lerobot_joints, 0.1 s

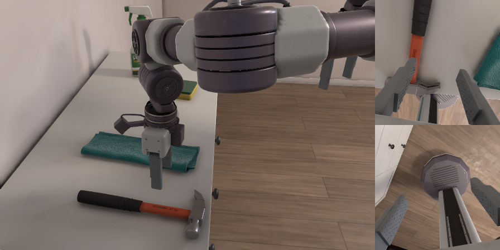R joints 114 1 -98 132 -68 13 -138, 309 14 1011, 0 0 -100, 0 -100 0, 104. L joints 99 78 -113 96 -76 -1 -34, 396 518 892, 1 1 -100, 61 -79 -1, 64. Torso joints 745. Camera -102 860 1394, 65 -54 -53, -64 -77 1
{"right_j1.pos": 114.0, "right_j2.pos": 1.0, "right_j3.pos": -97.7, "right_j4.pos": 132.4, "right_j5.pos": -68.4, "right_j6.pos": 12.8, "right_j7.pos": -137.8, "right_grip.pos": 100, "left_j1.pos": 99.2, "left_j2.pos": 77.6, "left_j3.pos": -112.6, "left_j4.pos": 96.2, "left_j5.pos": -75.8, "left_j6.pos": -0.6, "left_j7.pos": -34.5, "left_grip.pos": 62, "t1.pos": 744.7}

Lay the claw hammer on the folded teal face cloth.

{"right_j1.pos": 114.0, "right_j2.pos": 1.1, "right_j3.pos": -97.8, "right_j4.pos": 132.3, "right_j5.pos": -68.4, "right_j6.pos": 12.8, "right_j7.pos": -137.9, "right_grip.pos": 100, "left_j1.pos": 99.2, "left_j2.pos": 83.5, "left_j3.pos": -112.0, "left_j4.pos": 98.8, "left_j5.pos": -77.2, "left_j6.pos": -1.1, "left_j7.pos": -37.1, "left_grip.pos": 62, "t1.pos": 744.8}
